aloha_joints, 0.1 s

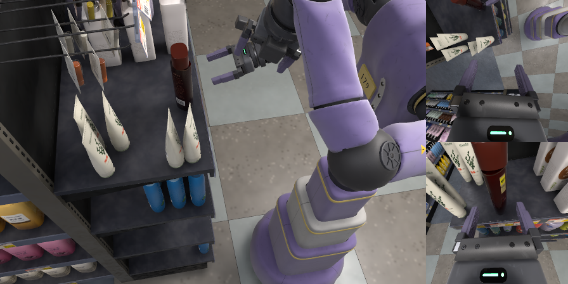R joints -8 60 -22 136 -19 -52 -107, 363 -210 1188, 96 1 -29, 0 -100 -1, 68. L joints 108 19 -62 95 -78 103 -32, 316 -18 1413, 18 -28 -94, -88 39 -29, 68. Torso joints 598. Camera 467 403 1863, -8 -51 -85, -99 17 0
[1.886, 0.329, -1.082, 1.664, -1.355, 1.798, -0.565, 1.00, -0.134, 1.043, -0.385, 2.379, -0.323, -0.906, -1.861, 0.99, 0.598]

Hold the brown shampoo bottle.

[1.885, 0.330, -1.083, 1.666, -1.357, 1.797, -0.564, 1.00, -0.328, 0.804, -0.292, 2.214, -0.877, -0.630, -1.636, 0.99, 0.598]
